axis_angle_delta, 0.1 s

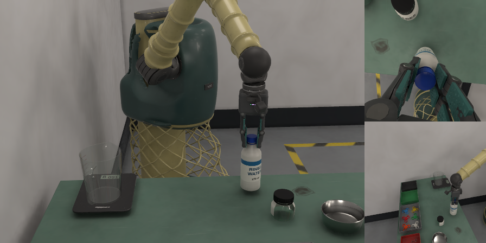R 799 -501 176, 0 0 -100, -82 -57 0, 29. Camera 1469 -1470 708, -65 66 -38, 72 70 -2

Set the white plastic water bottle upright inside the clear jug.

position: -0.1 0.0 1.0; gripper: 0.0
